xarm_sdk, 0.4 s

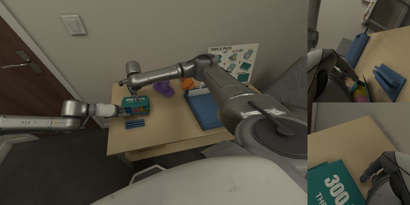R 631 -74 53, -30 -7 -95, 94 17 -30, 58, tips 10 0 134, 16 102 135, 7 47 81, -11 43 71. L 496 31 69, 25 -49 -84, 45 82 -35, 50, tips 11 -5 134, 16 -97 136, 7 -47 80, -11 -44 71. Base. Camera 127 -26 586, 59 -23 -78, -36 -93 0
right.set_servo_cartesian([630.8, -73.5, 52.6, -162.3, 0.8, 100.8])
right.set_gripper_position(478)
right.move_thumb(10.3, 0.0, 133.7)
right.move_index(15.8, 102.0, 135.0)
right.move_middle(7.0, 47.0, 80.6)
right.move_ring(-10.6, 43.3, 71.1)
left.set_servo_cartesian([495.9, 31.0, 68.7, -157.4, 25.2, 161.1])
left.set_gripper_position(412)
left.move_thumb(11.2, -5.4, 133.8)
left.move_index(16.5, -96.5, 135.5)
left.move_middle(6.8, -47.1, 80.3)
left.move_ring(-10.8, -43.6, 71.4)
base.move(0.0, 0.0, 0.0)

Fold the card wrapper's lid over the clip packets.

right.set_servo_cartesian([630.9, -73.6, 51.8, -162.4, 0.8, 100.7])
right.set_gripper_position(477)
right.move_thumb(10.4, 0.6, 133.4)
right.move_middle(7.0, 47.0, 80.7)
right.move_ring(-10.6, 43.8, 71.2)
left.set_servo_cartesian([486.4, 7.1, 40.2, -157.4, 24.7, 162.0])
left.set_gripper_position(411)
left.move_thumb(10.9, -5.4, 133.8)
left.move_index(16.8, -95.7, 135.4)
left.move_middle(6.8, -47.1, 80.9)
left.move_ring(-10.8, -43.3, 71.9)
base.move(-0.1, 0.0, 0.0)
